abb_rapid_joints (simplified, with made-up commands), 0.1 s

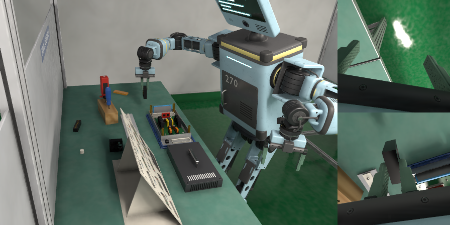R joints 85 79 -77 109 85 -88 -41, 392 -450 145, -1 -1 -100, -94 33 0, 19. L joints 109 102 -96 133 89 -91 79, 262 451 184, 1 1 -100, -74 68 0, 110. Torso joints 499. Base. Camera 1048 971 806, -45 -76 -46, -88 48 6
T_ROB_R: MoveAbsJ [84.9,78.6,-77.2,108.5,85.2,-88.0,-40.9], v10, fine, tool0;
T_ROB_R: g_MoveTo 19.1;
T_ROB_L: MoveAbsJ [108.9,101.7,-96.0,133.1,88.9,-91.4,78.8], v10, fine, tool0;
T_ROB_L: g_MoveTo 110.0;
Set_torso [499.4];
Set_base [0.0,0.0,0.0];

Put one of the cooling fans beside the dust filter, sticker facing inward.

T_ROB_R: MoveAbsJ [85.2,77.8,-76.1,111.9,85.2,-89.6,-52.3], v150, fine, tool0;
T_ROB_R: g_MoveTo 0.0;
